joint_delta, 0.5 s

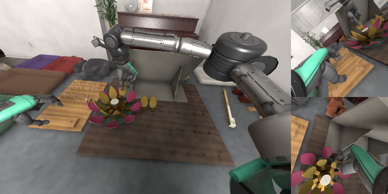R joints 111 24 -95 83 87 -94 101, 554 -48 121, -32 26 -91, 66 -63 -41, 0, tips 13 40 123, 25 51 126, 5 53 125, -10 43 56, -22 42 51. L joints 107 94 -107 127 97 -19 -16, 491 239 96, 33 -26 -91, -71 57 -42, 58, tips 15 -10 124, 24 -84 125, 6 -83 126, -10 -41 66, -21 -39 60. Torso joints 183. Base. Camera 172 -26 430, 67 -25 -70, -29 -95 6

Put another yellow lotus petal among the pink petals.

R489485492482498492518500t508533482i493480489m500484491r500500500l500500500 L500500500500500500499501t500500500i500499500m500500500r500500500l500499499 B500500500
